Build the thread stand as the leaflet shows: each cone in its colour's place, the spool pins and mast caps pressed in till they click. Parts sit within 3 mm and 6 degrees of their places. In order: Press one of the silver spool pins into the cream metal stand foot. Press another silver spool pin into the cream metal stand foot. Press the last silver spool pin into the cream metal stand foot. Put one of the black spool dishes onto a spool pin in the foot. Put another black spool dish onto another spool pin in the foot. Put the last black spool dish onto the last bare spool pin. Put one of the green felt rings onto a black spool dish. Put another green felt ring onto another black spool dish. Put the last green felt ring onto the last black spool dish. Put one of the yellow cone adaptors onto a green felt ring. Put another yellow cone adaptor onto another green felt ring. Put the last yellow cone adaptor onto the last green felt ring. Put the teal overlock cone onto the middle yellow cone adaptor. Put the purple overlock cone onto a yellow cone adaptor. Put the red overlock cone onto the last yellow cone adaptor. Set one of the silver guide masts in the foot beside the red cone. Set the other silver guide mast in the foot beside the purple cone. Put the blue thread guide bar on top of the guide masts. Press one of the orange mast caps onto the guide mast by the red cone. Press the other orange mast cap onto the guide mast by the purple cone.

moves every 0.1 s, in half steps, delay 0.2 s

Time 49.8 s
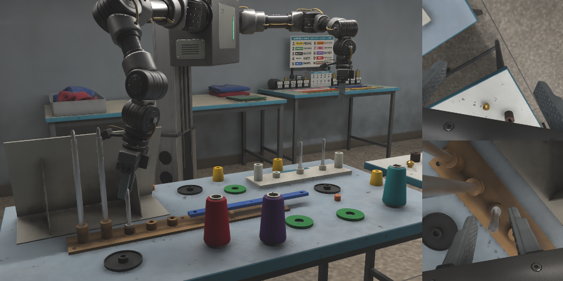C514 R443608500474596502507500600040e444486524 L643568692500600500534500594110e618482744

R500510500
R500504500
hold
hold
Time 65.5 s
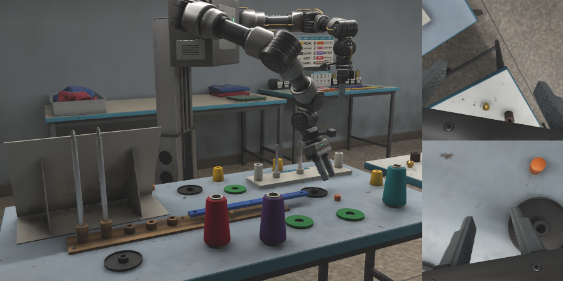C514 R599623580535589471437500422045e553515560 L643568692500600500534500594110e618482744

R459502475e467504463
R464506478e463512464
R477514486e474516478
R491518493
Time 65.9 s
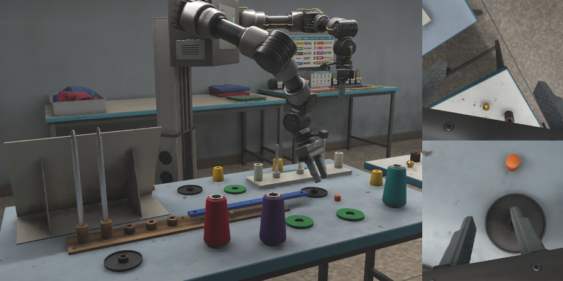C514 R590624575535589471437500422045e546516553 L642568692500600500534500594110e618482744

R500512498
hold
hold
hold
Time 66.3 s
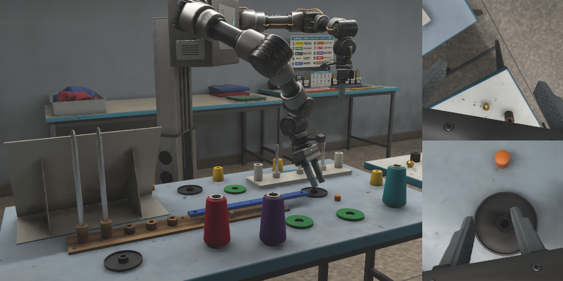C514 R590626574535589472437500422045e545518553 L643568692500600500534500594110e618482744

hold
hold
hold
hold
hold
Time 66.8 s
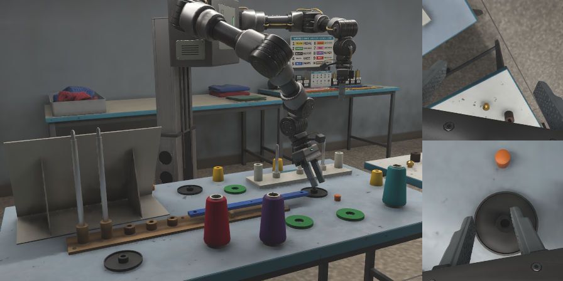C514 R590626574535589471437500422045e545518553 L643568692500600500534500594110e618482744

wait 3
R498500498
R495500495
R493502493
R490504492
R491506493
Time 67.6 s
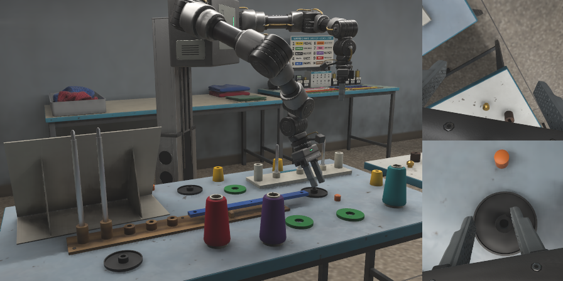C514 R589626573535589471437500422045e544518552 L643568692500600500534500594110e618482744

R493506495
R495506495
R495508497
R498510498
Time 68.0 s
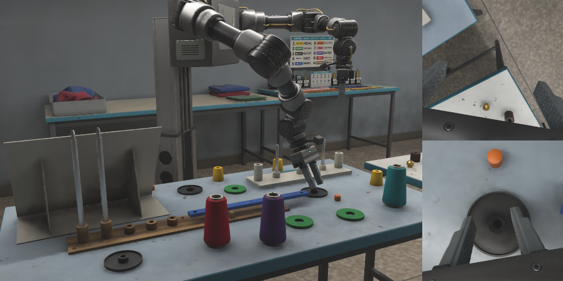C514 R588627572535589472437500422045e543518551 L643568692500600500534500594110e618482744

R500510500
R502508500
R500506500
R500506500
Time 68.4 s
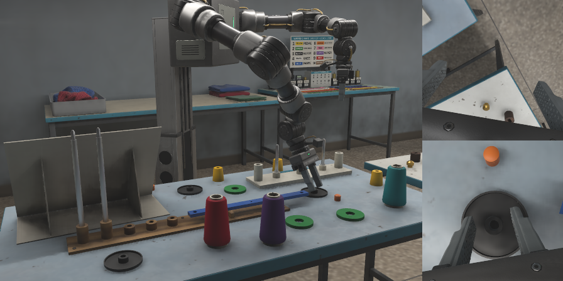C514 R587629572535589471437500422045e543520552 L643568692500600500534500594110e618482744

hold
R498502500
R498502502
R500504502
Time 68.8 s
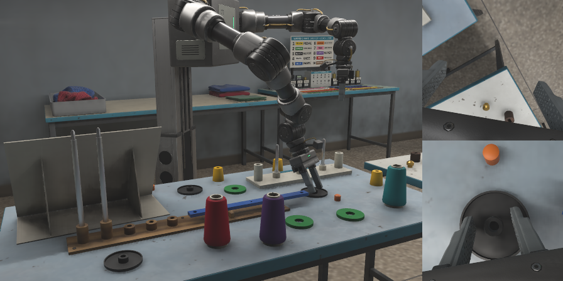C514 R588630572535589471437500422045e543520552 L643568692500600500534500594110e618482744

R500504500
R500504500e489510496
R500504500e485514495
R500504498e489510496
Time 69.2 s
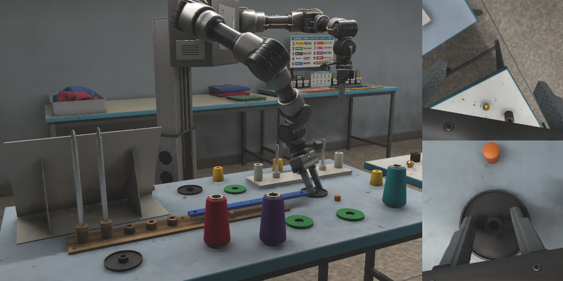C514 R588631572535589472437500422045e542522552 L643568692500600500534500594110e618482744

hold
R500500500
hold
hold
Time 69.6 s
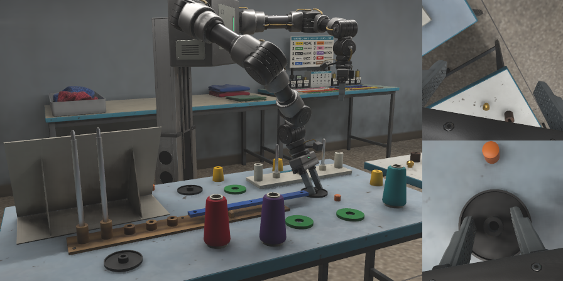C514 R588631572535589471437500422045e541523551 L642568692500600500534500594110e618482744

hold
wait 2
R500498498
R500496498
hold
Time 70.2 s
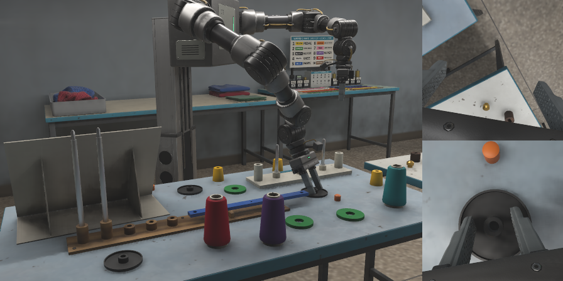C514 R588631572535589472437500422045e541523551 L643568692500600500534500594110e618482744

hold
hold
R498500502
R497500505
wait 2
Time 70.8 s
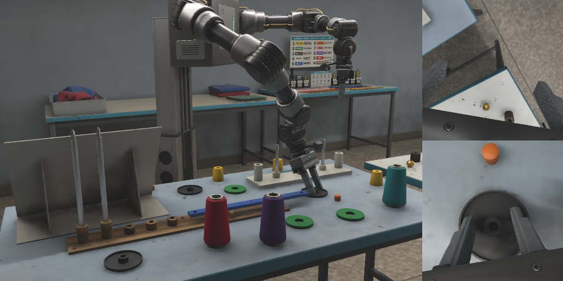C514 R587631572535589471437500422045e540523551 L643568692500600500534500594110e618482744

hold
R500500500500500500493
hold
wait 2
R500498500500500500493
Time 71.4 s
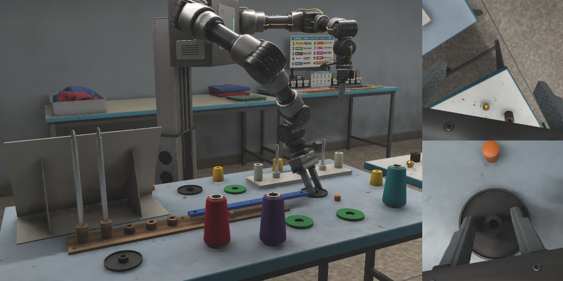C514 R587631572535589471437500422038e541523551 L643568692500600500534500594110e618482744

hold
R500500500500500500493
hold
R500500500500500500493
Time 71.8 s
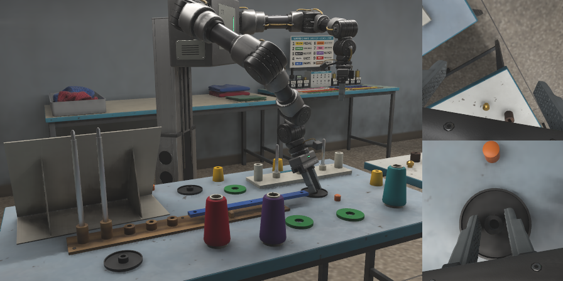C514 R587631572535589472437500422025e541523551 L643568692500600500534500594110e618482744

hold
R500500500500500500493
hold
hold
hold
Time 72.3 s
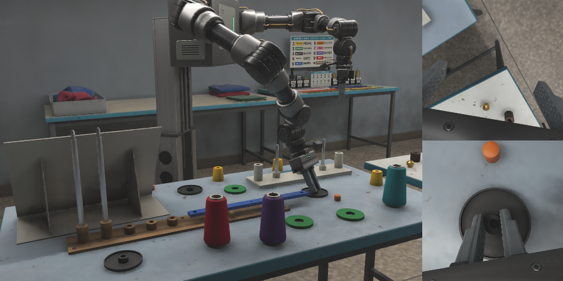C514 R587631572535589472437500422020e541523551 L643568692500600500534500594110e618482744

R498490502
R498482502
R500476500
R500474502
R503466504
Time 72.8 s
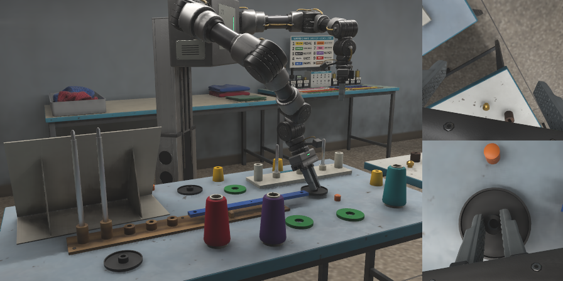C514 R587627573535589472437500422020e540521550 L643568692500600500534500594110e618482744

R505456507
R508436509
R510418508e517450491
R513414516
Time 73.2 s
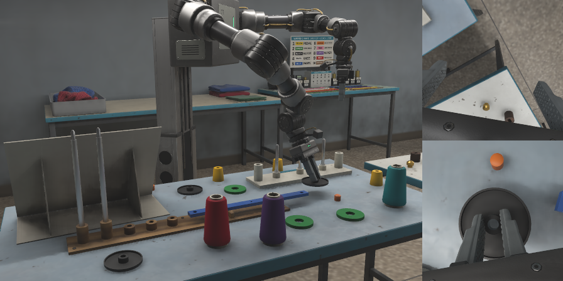C514 R588615574536589472437500422020e541516548 L643568692500600500534500594110e618482744

R519418527
R522428543500506502500
R524440559500512502500e561468557
R528454570498514500500e579456582
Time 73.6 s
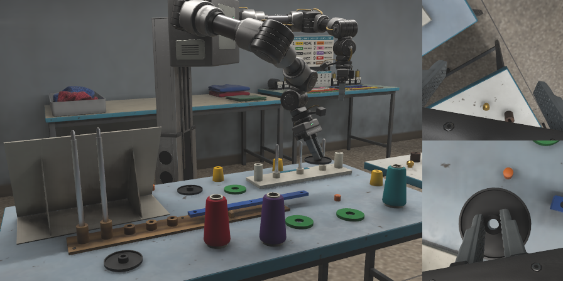C514 R592600580535589472436501423020e547506550 L642568692500600500534500594110e618482744

R531462576498514500500e584440599
R532466578500512500500e575434607
R530464580500512502500e564434611
R528464580500512502500e552438611
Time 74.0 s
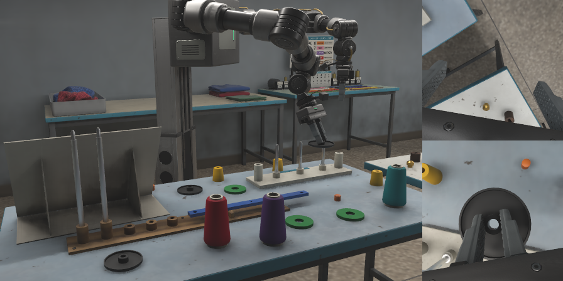C514 R598591595533589468429501429020e564495569 L643568692500600500534500594110e618482744

R528466578500512500500e536454605
R526476579500510500500e526480593
R525488583500506500500e519500586
R520508582e513520585
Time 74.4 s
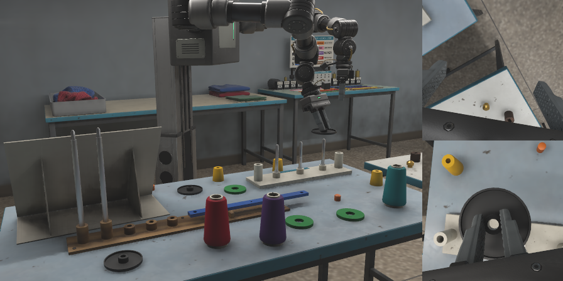C514 R604584613529589465423500436020e572485591 L643568692500600500534500594110e618482744

R520520578
R511540551
R503544520
R500528502
